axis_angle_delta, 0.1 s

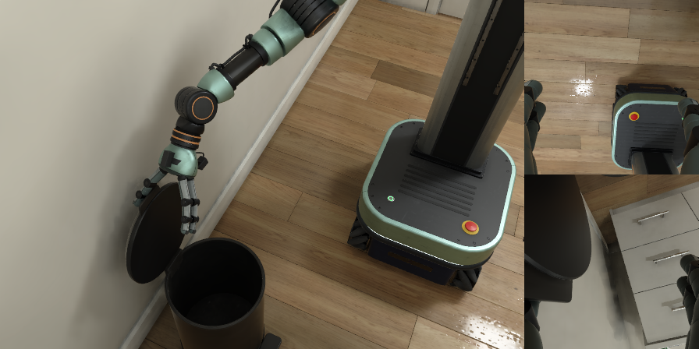R 670 -527 611, 72 1 -69, 16 97 18, 126, tips 0 -75 145, 12 74 147, -12 74 147. L 432 237 649, 0 0 -100, 0 -100 0, 126, tips 0 75 145, 12 -74 147, -12 -74 147. Camera 1125 -90 1499, -56 -26 -78, -43 90 1

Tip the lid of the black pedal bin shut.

right position: 0.0 2.4 0.5; rotation: 1.00 0.05 0.00 2.9; thumb: 0.0 0.0 0.0; index: 0.0 0.0 0.0; middle: 0.0 0.0 0.0
left position: 0.0 0.0 0.0; rotation: -0.60 -0.80 -0.01 0.1
